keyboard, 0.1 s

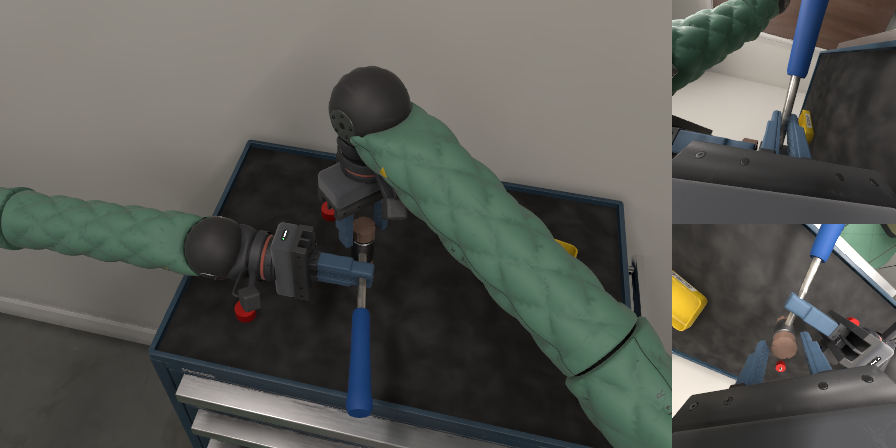R 37 650 529, 0 100 1, -84 1 -54, 46. L 38 690 481, 98 0 -22, 1 100 0, 10. Camera 817, 0 77 64, 100 0 0

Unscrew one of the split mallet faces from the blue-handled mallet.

R> d1 w1 e7 L> x10
